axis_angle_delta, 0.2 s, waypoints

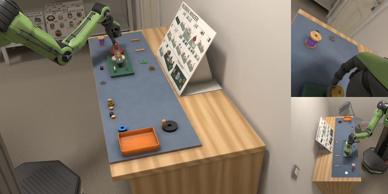R 642 -68 75, 1 -16 -99, 87 49 -7, 10, tips 3 30 124, 28 66 126, 7 45 67, -10 42 60. Base. Camera -373 -1304 780, 58 60 -55, 68 -73 -6

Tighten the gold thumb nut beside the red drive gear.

position: 0.0 0.0 0.0; rotation: 0.88 -0.10 0.47 0.1; gripper: 0.0; thumb: 0.3 1.1 -0.1; index: -0.1 -1.1 -0.2; middle: 0.0 0.0 0.1; ring: 0.0 0.0 0.1
base: 0.0 0.0 0.0
